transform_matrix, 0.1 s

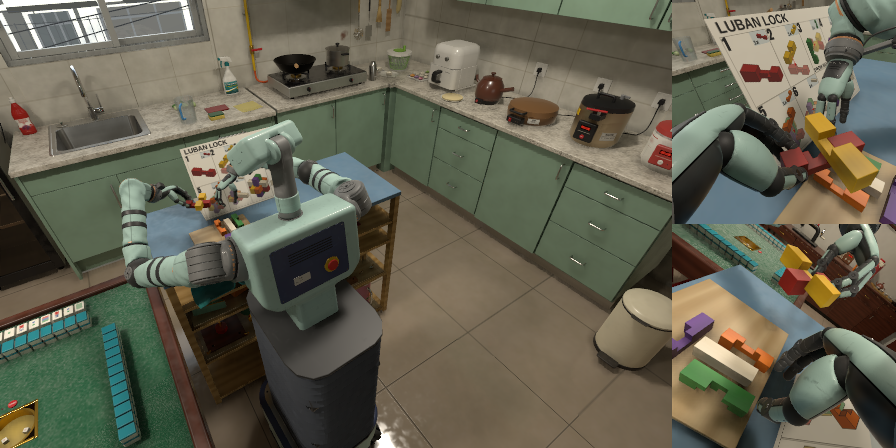R 573 19 89, -21 3 -98, 9 100 1, 32, tips 13 16 104, 18 62 105, 3 62 105. L 565 171 153, -33 -56 -76, -87 50 1, 16, tips 14 -24 104, 20 -51 105, 4 -52 105. Base. Camera -668 349 927, 65 -44 -62, -57 -82 -1
right matrix: -0.974 0.090 -0.207 0.573 0.086 0.996 0.028 0.019 0.209 0.010 -0.978 0.089; gripper: 0.032; thumb: 0.013 0.016 0.104; index: 0.018 0.062 0.105; middle: 0.003 0.062 0.105
left matrix: -0.373 -0.867 -0.330 0.565 -0.659 0.498 -0.563 0.171 0.653 0.008 -0.757 0.153; gripper: 0.016; thumb: 0.014 -0.024 0.104; index: 0.020 -0.051 0.105; middle: 0.004 -0.052 0.105
base: 0.000 0.000 0.000

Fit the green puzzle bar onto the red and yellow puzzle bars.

right matrix: -0.978 0.028 -0.209 0.576 0.028 1.000 0.006 0.015 0.209 0.000 -0.978 0.066; middle: 0.003 0.061 0.105
left matrix: -0.373 -0.867 -0.331 0.565 -0.658 0.498 -0.564 0.171 0.654 0.007 -0.756 0.153; gripper: 0.001; thumb: 0.019 -0.056 0.089; index: 0.016 -0.029 0.094; middle: 0.004 -0.042 0.100
